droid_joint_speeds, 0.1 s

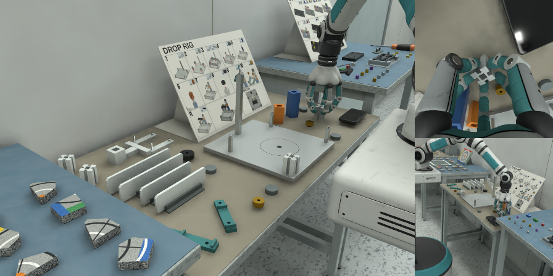R joints 53 53 75 0 52 -149, 455 -515 39, 0 1 -100, -11 99 1, 33, tips 0 -23 147, 22 -7 147, 16 21 147, -14 20 147, -23 -7 147. Torso joints 626. Base. Camera 36 642 471, 56 -71 -42, -79 -62 0

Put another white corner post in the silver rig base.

[0.00, 0.00, 0.00, 0.00, 0.00, 0.00, 0.80, 0.000, 0.023, -0.007, 0.023, -0.006, 0.002, 0.000, 0.000, 0.000, 0.012, -0.022, 0.000, 0.019, 0.002, -0.002, 0.000, 0.000, 0.000, 0.00]
